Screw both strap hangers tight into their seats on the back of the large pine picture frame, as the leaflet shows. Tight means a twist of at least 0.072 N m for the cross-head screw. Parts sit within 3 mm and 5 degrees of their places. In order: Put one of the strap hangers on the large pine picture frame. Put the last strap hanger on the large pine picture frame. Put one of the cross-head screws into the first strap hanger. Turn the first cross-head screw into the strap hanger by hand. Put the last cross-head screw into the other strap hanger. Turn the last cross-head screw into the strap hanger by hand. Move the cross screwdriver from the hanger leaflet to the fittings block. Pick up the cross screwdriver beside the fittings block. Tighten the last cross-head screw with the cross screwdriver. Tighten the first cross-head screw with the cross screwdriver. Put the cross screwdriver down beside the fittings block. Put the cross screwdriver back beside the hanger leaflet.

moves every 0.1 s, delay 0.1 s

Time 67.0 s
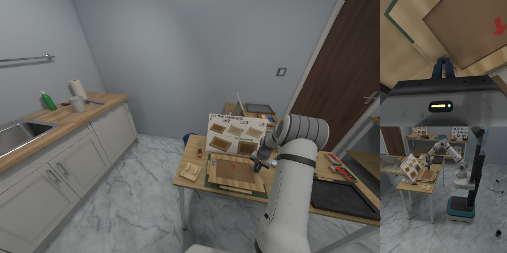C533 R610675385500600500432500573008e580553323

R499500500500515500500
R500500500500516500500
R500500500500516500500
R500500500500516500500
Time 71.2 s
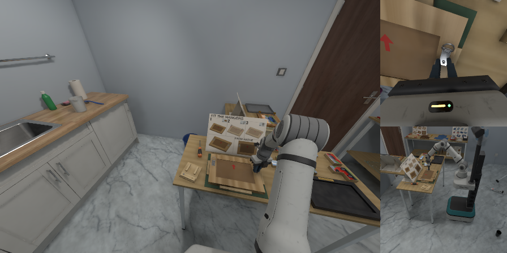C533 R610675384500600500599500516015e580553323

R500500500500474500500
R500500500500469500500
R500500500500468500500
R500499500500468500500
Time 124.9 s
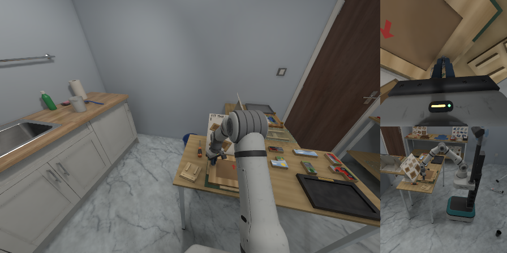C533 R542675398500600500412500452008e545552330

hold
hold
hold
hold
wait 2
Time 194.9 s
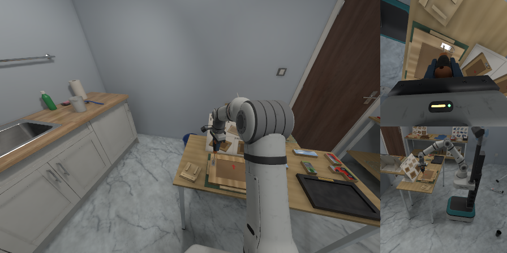C533 R542637398501600500456501590033e545538314

R501500499500456500500
R501500500500456500500
R500499501499456500500
R500499501499456500500
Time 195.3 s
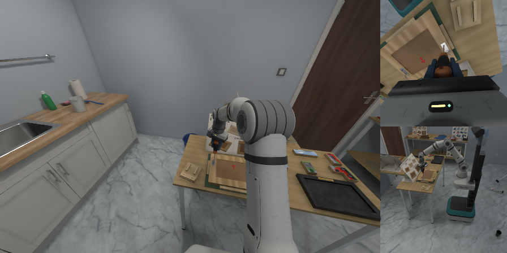C533 R542637398501600500411501546033e545538314

R500500500500455500500
R500500499501455500500
R499499500500456500500
R500500499500456500500
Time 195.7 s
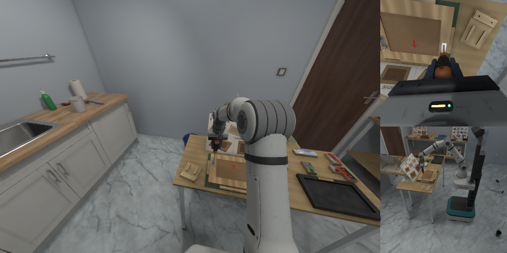C533 R542637398501600501401501483033e545538314

R500500500500456500500
R500499500500456500500
R500499500500456500500
R500500500500465500500
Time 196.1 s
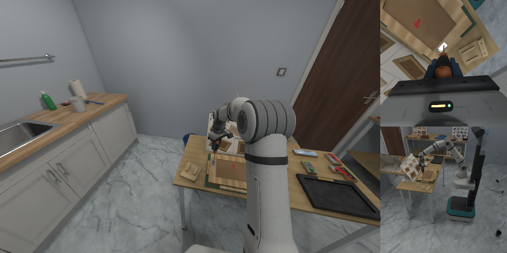C533 R542637398500600501431501428033e545538314

R500500500500482500500
hold
hold
hold
hold
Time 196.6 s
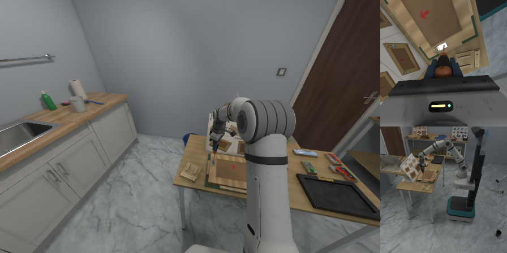C533 R542638398500600501443501418033e545538314

hold
hold
R501499499
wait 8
R500501499
R499502500
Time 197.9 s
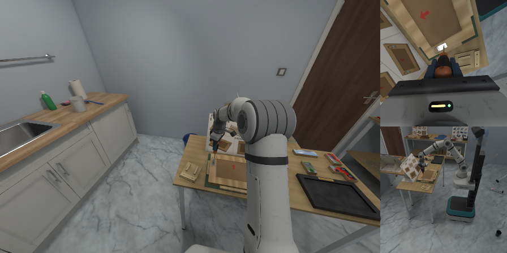C533 R542638398500600501443501418033e545538314

R499503500
R500502500
R500502499
R500502500
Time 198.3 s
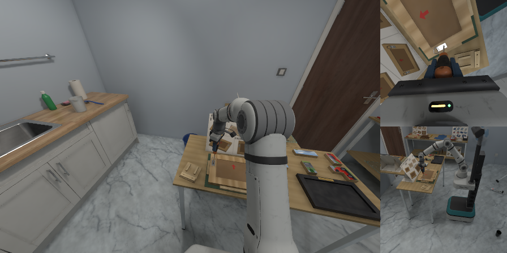C533 R542639398499600501443501418033e545538314

R500502500
hold
hold
hold
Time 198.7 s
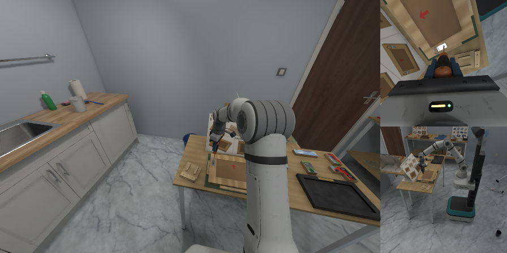C533 R542639398499600501443501418033e545538314

hold
R500503500
hold
R500503500
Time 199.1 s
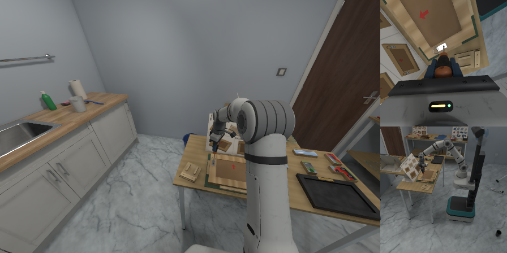C533 R542639398499600501443501418033e545538314

R500504500
R501504500500506500500
R501504500500516500500
R501504500500525500500
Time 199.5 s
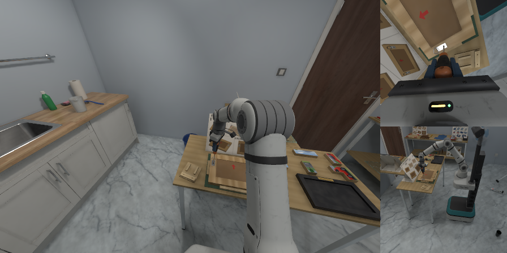C533 R542639398499600501438501421033e545538314

R501504500500528500500
R499504501499528499500
R499504501499528499500
R501504500500528500500
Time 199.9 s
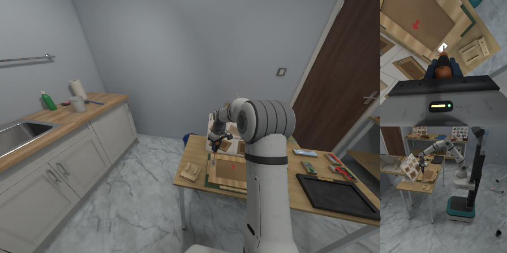C533 R542639398500600501413501451033e545539315

R501504500500528500500
R501504500500528500500
R499504499500528499500
R501504499500528500500
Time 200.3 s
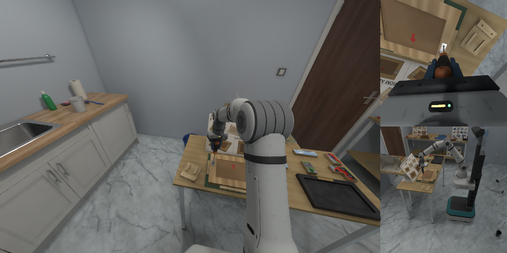C533 R542639398500600501401501488033e545538314

R500504499500528500500
R500504501499528500500
R501504501499528500500
R500504499500528500500
